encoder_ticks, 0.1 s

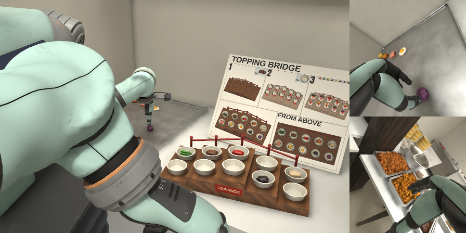R joints 79 83 -64 141 -143 94 -127, 390 -210 284, 0 0 -100, 100 0 0, 81, tips 13 -10 103, 18 89 104, 3 89 105. L joints -19 11 45 124 33 -121 100, 128 583 47, 0 0 -100, 25 -97 0, 15, tips 12 -20 104, 13 -59 105, 5 -36 62. Torso joints 325. Base. Camera 420 -430 557, -18 89 -43, 98 19 0
2952,2995,1315,3651,422,3113,600,81,13,-10,103,18,89,104,3,89,105,1836,2177,2562,3454,2419,673,3184,15,12,-20,104,13,-59,105,5,-36,62,325,0,0,2048

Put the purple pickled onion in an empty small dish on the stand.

2952,2994,1315,3651,421,3113,601,81,13,-10,103,18,89,104,3,89,105,1832,2179,2557,3452,2419,678,3189,16,13,-18,104,13,-61,105,5,-37,62,325,0,0,2048
